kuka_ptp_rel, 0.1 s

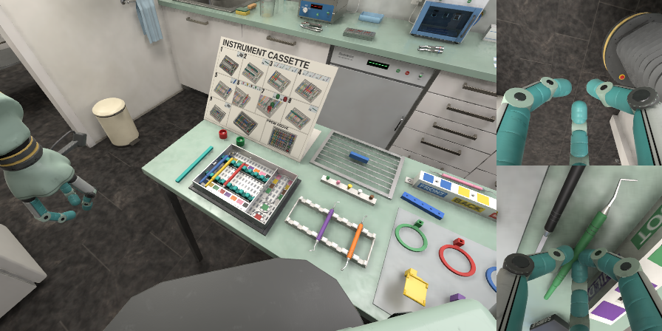R joints 74 99 -114 41 -79 79 138, 100 -833 18, 0 -1 -100, 70 -71 0, 5, tips 0 -16 147, 6 4 146, -6 4 147. L joints 101 59 -99 119 -118 106 -66, 419 289 144, 0 0 -100, -4 -100 0, 20, tips 0 18 146, 16 -9 147, -15 -9 147. Torso joints 412. Base. Head -11 49. Camera 101 -18 561, 65 -13 -75, -20 -98 0

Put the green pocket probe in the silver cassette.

R: PTP_REL {A1 -1.24, A2 0.97, A3 3.69, A4 1.21, A5 -2.84, A6 1.72, A7 0.41}
R: GRIP(0.0)
L: GRIP(20.3)
